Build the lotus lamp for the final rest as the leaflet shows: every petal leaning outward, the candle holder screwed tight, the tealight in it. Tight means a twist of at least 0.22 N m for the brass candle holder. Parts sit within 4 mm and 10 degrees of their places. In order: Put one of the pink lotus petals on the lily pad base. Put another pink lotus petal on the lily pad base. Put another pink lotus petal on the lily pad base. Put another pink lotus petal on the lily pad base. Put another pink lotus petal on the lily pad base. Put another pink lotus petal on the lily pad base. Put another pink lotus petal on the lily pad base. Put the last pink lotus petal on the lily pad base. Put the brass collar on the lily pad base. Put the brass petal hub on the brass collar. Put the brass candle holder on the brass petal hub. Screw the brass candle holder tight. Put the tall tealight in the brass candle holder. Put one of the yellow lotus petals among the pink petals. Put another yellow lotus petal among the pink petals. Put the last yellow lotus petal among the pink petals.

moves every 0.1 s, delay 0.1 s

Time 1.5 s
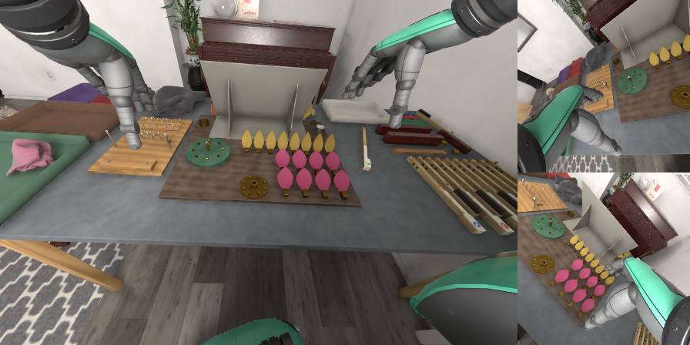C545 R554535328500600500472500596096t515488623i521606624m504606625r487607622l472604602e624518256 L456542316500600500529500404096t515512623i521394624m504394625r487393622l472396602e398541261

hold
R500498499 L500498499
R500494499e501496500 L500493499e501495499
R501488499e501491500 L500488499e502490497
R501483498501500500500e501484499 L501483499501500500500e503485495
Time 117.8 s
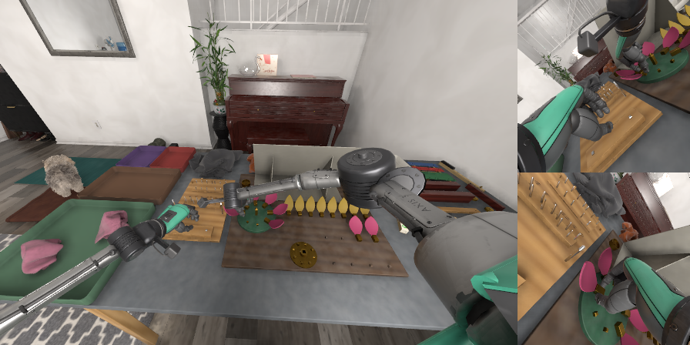C537 R488640368519598503494498600003t515533624i516559625m506545563r490543556l478542551e555556318 L445633349514591540468542415015t515469625i521438626m504438626r488438622l472435609e390581236

R501503500
R501502500
hold
hold
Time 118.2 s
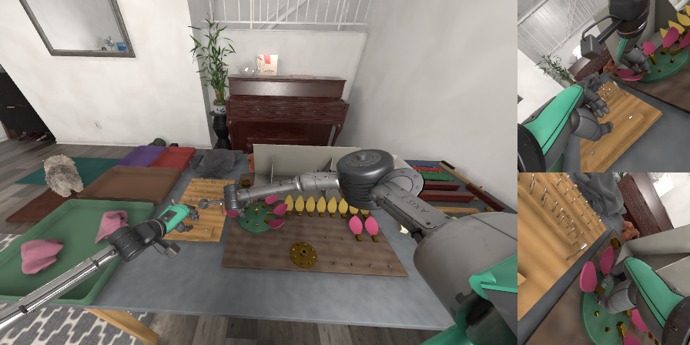C537 R488641368519598503494498600003t515533624i516559625m506545563r490543556l478542551e555557318 L445633349514591540468542415015t515469625i521438626m504438626r488438622l472435609e390581237

R500499500
hold
R500500500
R500501500
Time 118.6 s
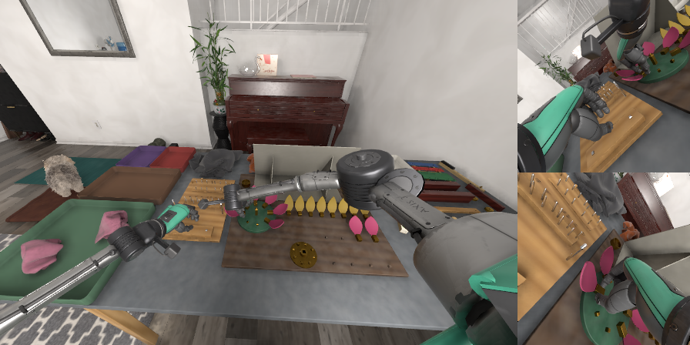C537 R488641368519598503494498600003t515533624i516559625m506545563r490543556l478542551e555557318 L445633349514591540468542415015t515469625i521438626m504438626r488438622l472435609e390581237

R500502500
hold
R499502499
R499502499
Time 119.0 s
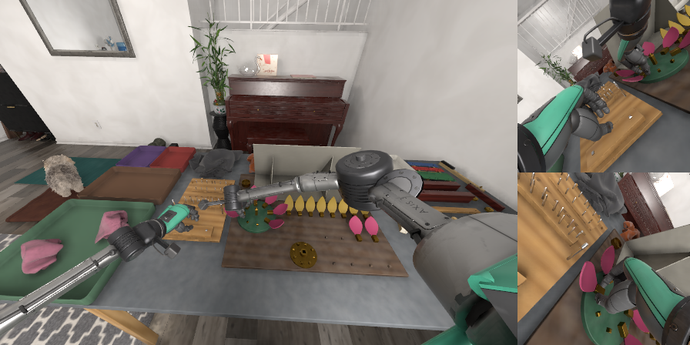C537 R488641368519598503494498600003t515533624i516559625m506545563r490543556l478542551e555557318 L445633349514591540468542415015t515469625i521438626m504438626r488438622l472435609e390581236

hold
Rt502510497i502490497
R499500500t502512496i502488496
R499499499t502514495i502486495
Rt503515495i503484494
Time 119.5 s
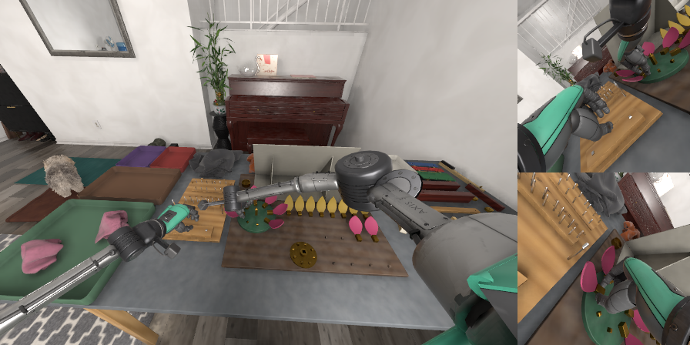C537 R488642368519598503494498600003t515534624i516559625m506545563r490543556l478542551e554558318 L445633349514591540468542415015t515469625i521438626m504438626r488438622l472435609e390581237

Rt503517494i503482493
Rt503518494i503481493
hold
Rt502513496i502485495
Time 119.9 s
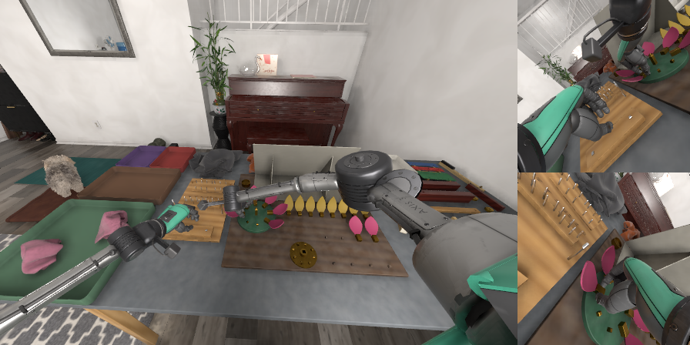C537 R488642368519598503494498600002t515535624i516559625m506545563r490543556l478542551e554558318 L445633349514591540468542415015t515469625i521438626m504438626r488438622l472435609e390581236

Rt501504499i501495499
Rt500499500i500501500
Rt500499500
Rt500498499i500501499
Rt501498499i500502499
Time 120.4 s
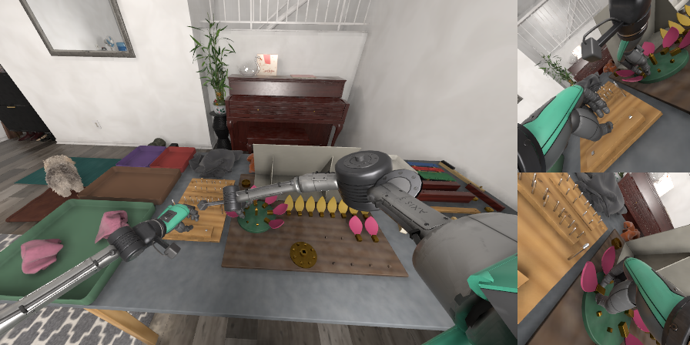C537 R487641368519598503494498600005t514533624i515561626m506545563r490543556l478542551e554557318 L445633349514591540468542415015t515469625i521438626m504438626r488438622l472435609e390581236

Rt501494500i500506499m500500502r500499501l500499501
Rt500493501i499508500r500499502l500500503
Rt500494501m500499507r500498506l500499504
Rm500499504r500499504l501497504
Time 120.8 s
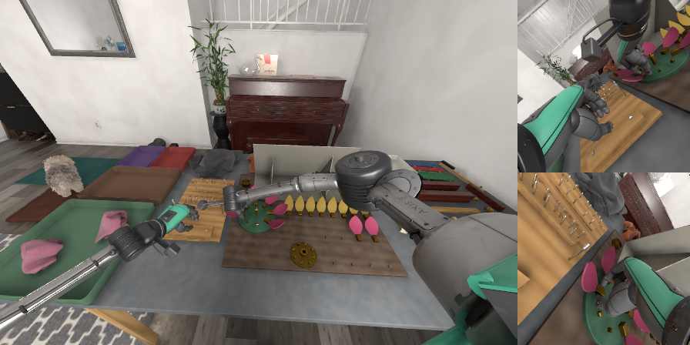C537 R487641368519598503494498600014t515526624i515568625m506545564r490542558l478542553e554558318 L445633349514591540468542415015t515469625i521438626m504438626r488438622l472435609e390581237

R501498500m500499507l501498505
R501490500t500499500m500500505r500500502
R503479500m500500505e507487503
R507469498499498500500r500500502l500500502e515480503
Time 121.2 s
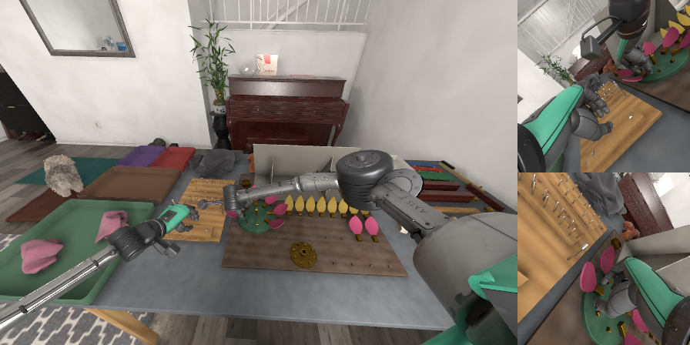C537 R488640368519598503494498600017t515524624i515570625m507543572r490541562l479539558e555557318 L445633349514591540468542415015t515469625i521438626m504438626r488438622l472435609e390581236

R514464496499495500500r500500502e525478501
R523465494500491500500r500500502e537478498
R532471492500488499500r500500502e546480493
R538477492499486499500e550484488
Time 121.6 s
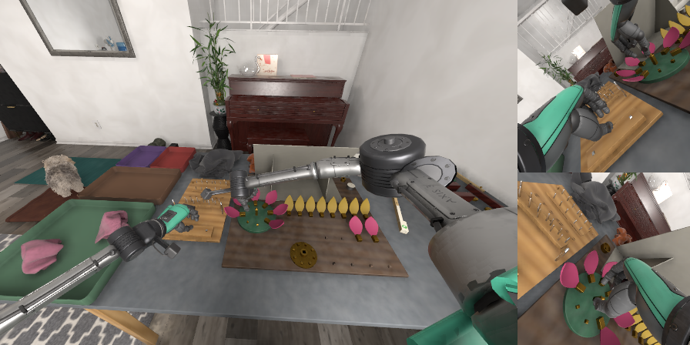C537 R494626366518598505486497599017t515524624i515570625m507543574r490541564l478539560e566547318 L445632349514591540468542415015t515469625i521438626m504438626r488438622l472435609e390581237

R539480493499485499500e551485483
R541490491499484499500e551491478
R543495490500484499500e550495473
R544501489500483499500e548498469
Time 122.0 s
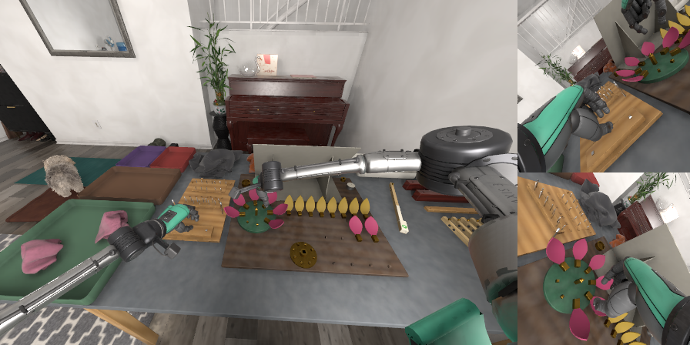C537 R513618362518598509462498592017t515524624i515570625m507543574r490541565l478539560e593542308 L445633349514591540468542415015t515469625i521438626m504438626r488438622l472435609e390581237

R544502489500483499500
R544502489499483499500
R544499490500484499500
R544499489500484499500
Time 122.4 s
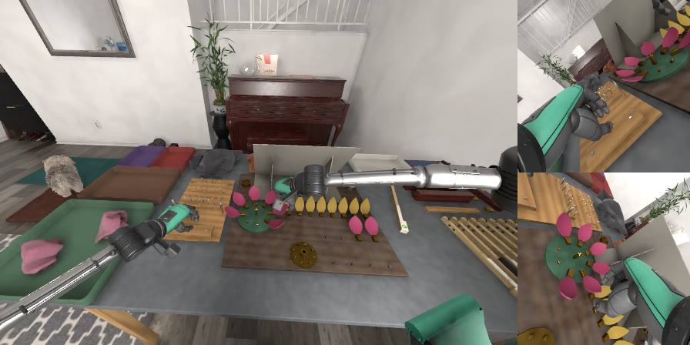C537 R529618358517598514442499582017t515524624i515570625m507543574r490541565l478539560e607542296 L445633349514591540468542415015t515469625i521438626m504438626r488438622l472435609e390581237

R544499488500483499500
R543498489500483500500
R543499490500483499500
R544500492500483499500
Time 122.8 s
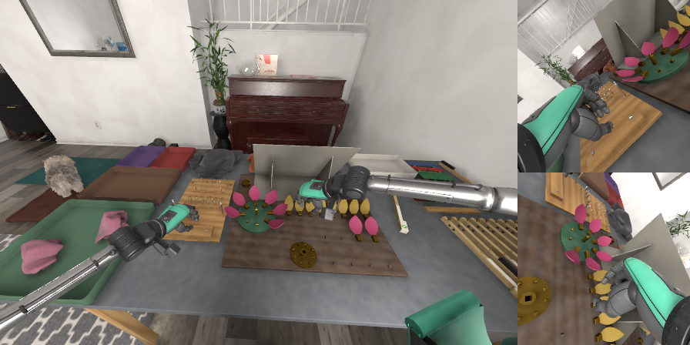C537 R548618353514597518424499565017t515524624i515570625m507543574r490541565l478539560e620544276 L445633349514591540468542415015t515469625i521438626m504438626r488438622l472435609e390581237

R544501492500483499500
R544501491500483499500e507508470
R543502490500482499500e505509474
R541505491500482499500e503508481
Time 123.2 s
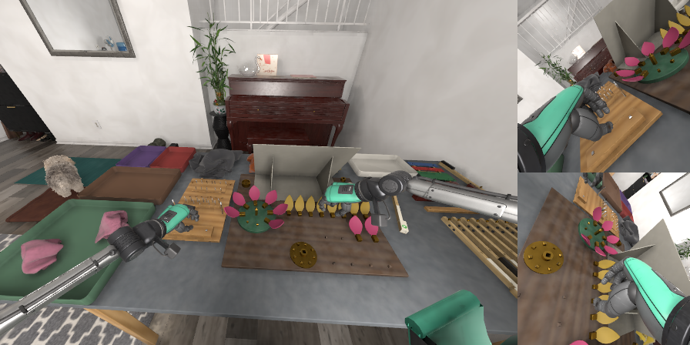C537 R569618349509597522409499541017t515524624i515570625m507543574r490541565l478539560e625548258 L445632349514591540468542415015t515469625i521438626m504438626r488438622l472435609e390581236

R540509492500483499500
R539518493500485499500
R537524494501486499500
R533528493501487499500
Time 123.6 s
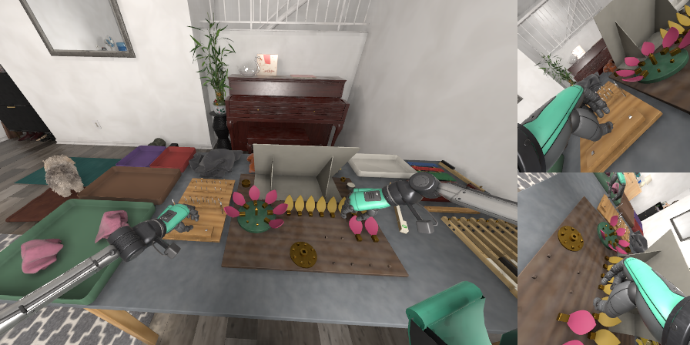C537 R584622346505597525402499521017t515524624i515570625m507543574r490541565l478539560e626549255 L445632349514591540468542415015t515469625i521438626m504438626r488438622l472435609e390581237

R528530494500488499500e498494515
R518534496500493500500e497490522
R507536497e496491524
R502529498
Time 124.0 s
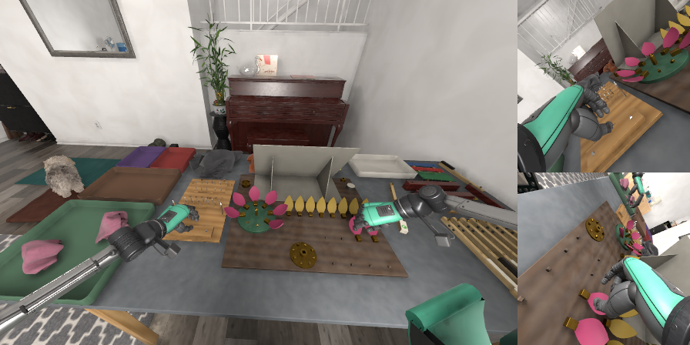C537 R596638343500597526400499505017t515524624i515570625m507543574r490541565l478539560e624547264 L445633349514591540468542415015t515469625i521438626m504438626r488438622l472435609e390582237

R500517499500500499500
R500508499
hold
hold
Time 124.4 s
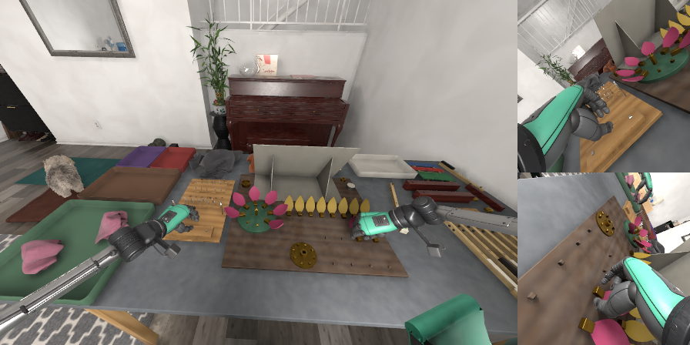C537 R596645343501597526400500505017t515524624i515570625m507543574r490541565l478539560e623547267 L445633349514591540468542415015t515469625i521438626m504438626r488438622l472435609e390582237

hold
R500500500
R500502500
R501503500
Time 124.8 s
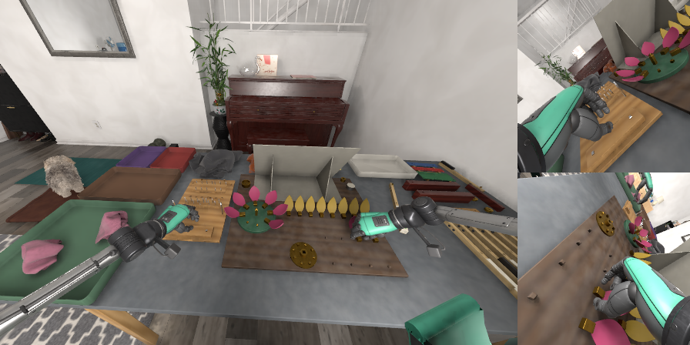C537 R596645343501597526400500505017t515524624i515570625m507543574r490541565l478539560e623547267 L445633349514591540468542415015t515469625i521438626m504438626r488438622l472435609e390582237

R501502500
R501501500
hold
hold
hold
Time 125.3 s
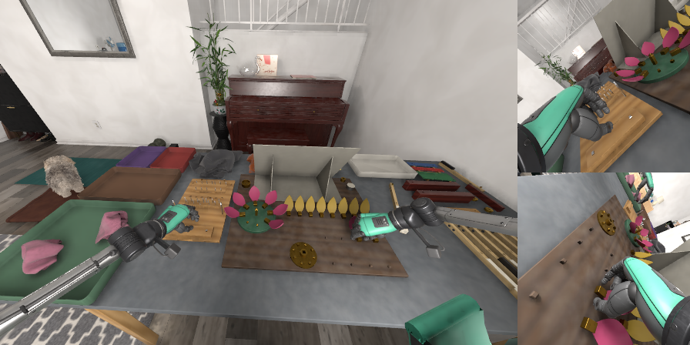C537 R597646343501597526400500505017t515524624i515570625m507543574r490541565l478539560e623547268 L445633349514591540468542415015t515469625i521438626m504438626r488438622l472435609e390582237

Rt500504500i500496500
hold
Rt500504500i500496500
Rt500504500i500496500
Ri501496500
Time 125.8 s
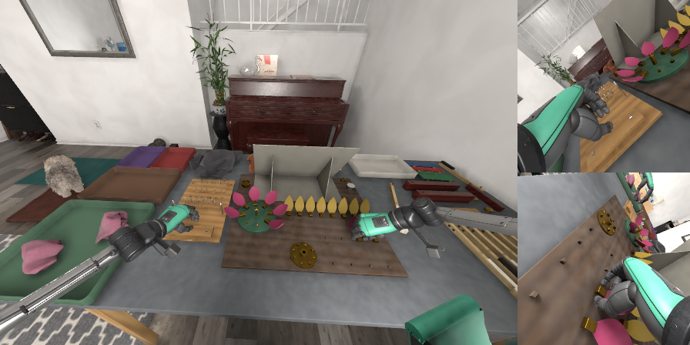C537 R597646343501597526400500505011t515528624i515566625m507543574r490541565l478539560e623547268 L445633349514591540468542415015t515469625i521438626m504438626r488438622l472435609e390582237

Rt500503500i501495500
Rt500504500i501495500
Ri500496500
Rt500504500i500495500
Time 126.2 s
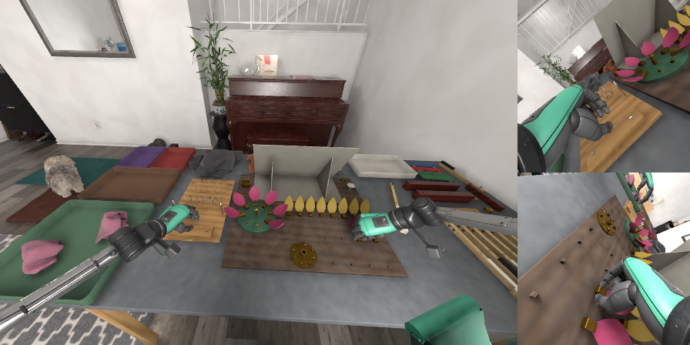C537 R597646343501597526400500505004t515532624i516561626m507543574r490541565l478539560e623547268 L445633349514591540468542415015t515469625i521438626m504438626r488438622l472435609e390582237

Rt500503499i500496499
Rt501511497i502489496m500500498r500500498l501500498
Rt502518493i503482492m500500497r500500497
Rt502519493i503482492m500500497l501500497
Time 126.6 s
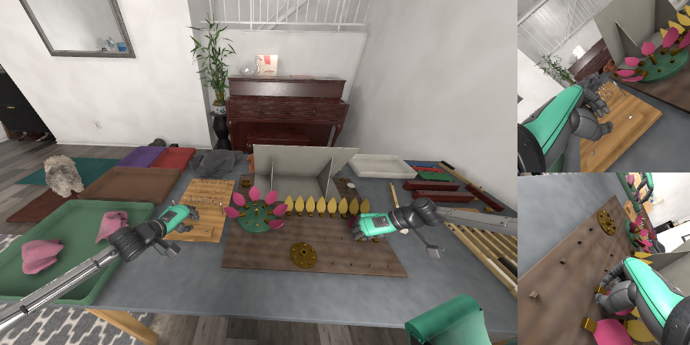C537 R597646343501597526400500505002t515533624i516559625m507544573r490541564l479539559e623547268 L445633349514591540468542415015t515469625i521438626m504438626r488438622l472435609e390582237

Rt502520493i504481493m500500497r500500497
Rm500500497r500500497l501500497
Rm500500497
Rt501518493m500500497r500500497l500500498
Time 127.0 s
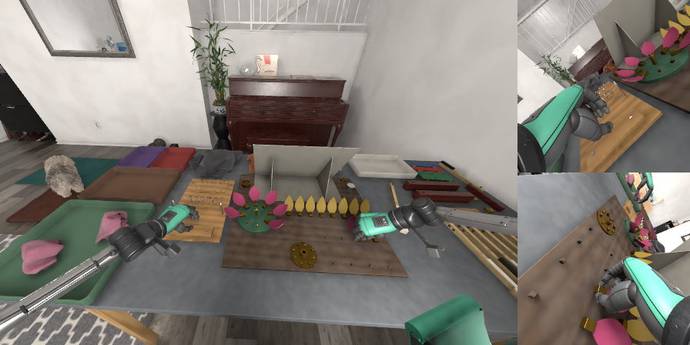C537 R597646343501597526400500505001t516534624i520558626m507544569r490540560l479539555e623547268 L445633349514591540468542415015t515469625i521438626m504438626r488438622l472435609e390582237

R500495498i499481491m500500497l500500498
R500486498
R500474498t502518493m500500497r500501498l500501498
R498464499
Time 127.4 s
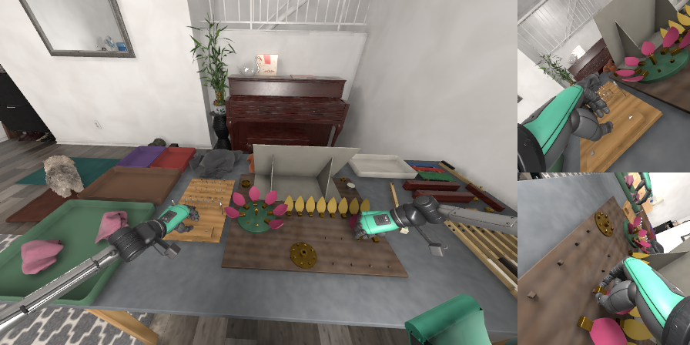C537 R597640342501597526400500505002t515534624i516558625m507544565r490541558l479540553e624547263 L445633349514591540468542415015t515469625i521438626m504438626r488438622l472435609e390582237

R494464500500504500500
R488470502500511500500t503519493i503482493m500501498r499501499l500501499
R484476503500516500500
R482479503500517500500
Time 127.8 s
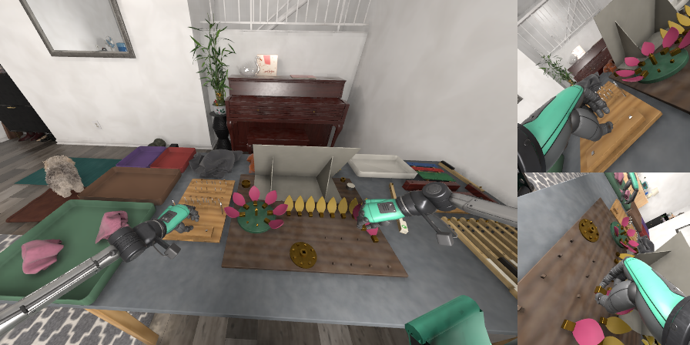C537 R593628343504596526401500516002t515534624i516558625m507545563r490542557l478541552e626546256 L445633349514591540468542415015t515469625i521438626m504438626r488438622l472435609e390582237

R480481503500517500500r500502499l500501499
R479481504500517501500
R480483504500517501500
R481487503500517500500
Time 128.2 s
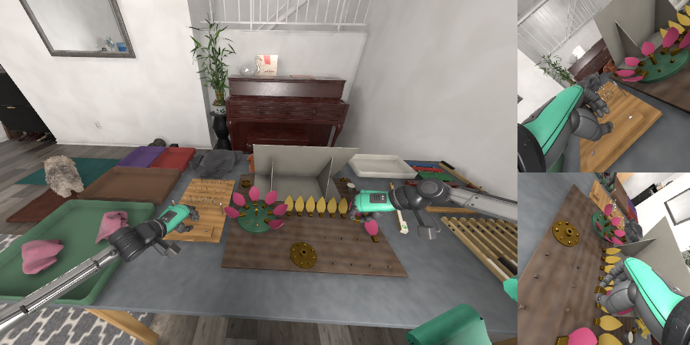C537 R584619345511597524410500543002t515534624i516558625m507545562r490543556l478542551e626543251 L445633349514591540468542415015t515469625i521438626m504438626r488438622l472435609e390582237

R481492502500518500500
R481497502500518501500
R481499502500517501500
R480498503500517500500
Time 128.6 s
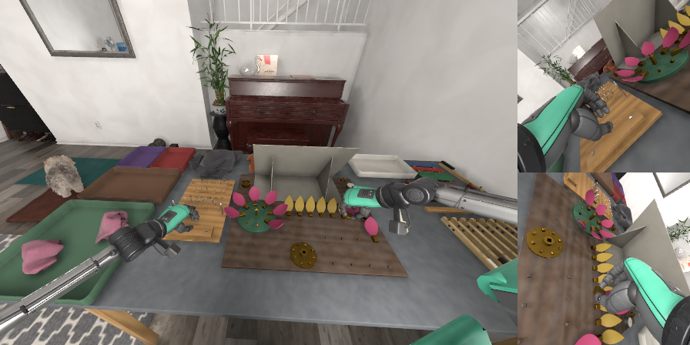C537 R576617346517597520424500565000t516541622i517551623m507545562r490544556l478542551e626541253 L445633349514591540468542415015t515469625i521438626m504438626r488438622l472435609e390582237

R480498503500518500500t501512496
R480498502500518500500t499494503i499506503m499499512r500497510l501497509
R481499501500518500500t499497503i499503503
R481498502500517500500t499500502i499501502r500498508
